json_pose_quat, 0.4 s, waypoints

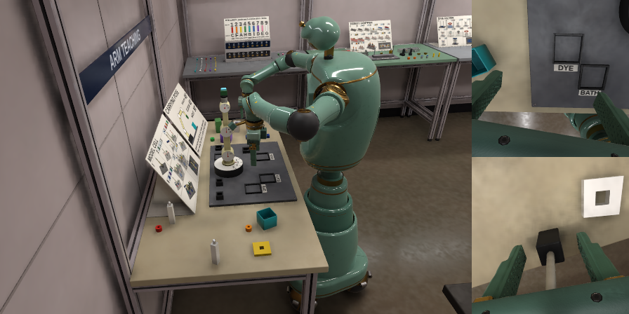R 459 -468 883, 1 1 -100, 100 7 1, 62. L 331 302 1052, -1 0 -100, 0 -100 0, 110. Base. Camera 195 1487 1727, 15 -85 -50, -99 -15 -5
{"right": {"position": [0.459, -0.468, 0.883], "rotation": [0.001, -0.681, -0.732, -0.006], "gripper": 0.062}, "left": {"position": [0.331, 0.302, 1.052], "rotation": [0.001, -1.000, 0.000, 0.004], "gripper": 0.110}, "base": [0.000, 0.000, 0.000]}

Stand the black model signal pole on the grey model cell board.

{"right": {"position": [0.459, -0.468, 0.882], "rotation": [0.000, -0.680, -0.733, -0.006], "gripper": 0.022}}
